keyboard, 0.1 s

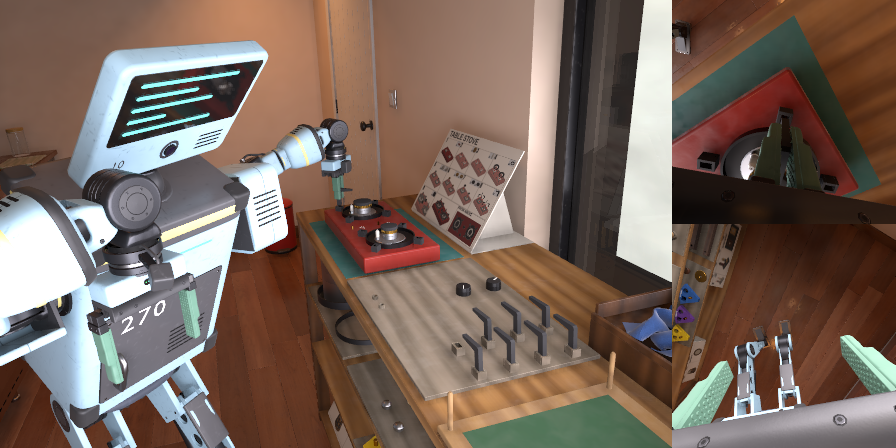R -269 370 600, 0 100 0, -60 0 -80, 110. L -28 475 1618, 0 100 0, 51 0 86, 8. Base. Camera 1479, -3 33 94, 100 8 0

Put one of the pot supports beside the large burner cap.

L> f1 s1 x7
